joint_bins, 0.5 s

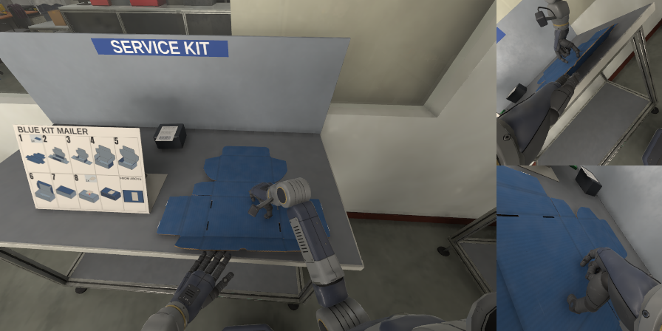R joints -4 18 -12 95 12 -76 -12, 506 -62 866, 0 0 -100, 87 49 0, 43, tips 15 8 119, 15 89 121, 6 44 74, -10 41 66, -22 39 60. L joints -5 -53 -9 131 15 -32 -29, 255 91 851, 20 -11 -97, -87 44 -23, 29, tips 55 -104 74, 26 -143 97, 5 -153 103, -19 -143 100, -40 -122 86. Torso joints 611. Base. Camera 111 -2 1475, 71 -3 -71, -5 -100 0

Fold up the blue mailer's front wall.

128 128 128 129 128 127 128 114 127 129 127 129 127 128 128 128 128 128 128 128 128 128 128 169 155 94 141 92 72 144 82 128 128 128 128 128 128 128 127 127 129 126 126 128 128 128 128 128 128 128
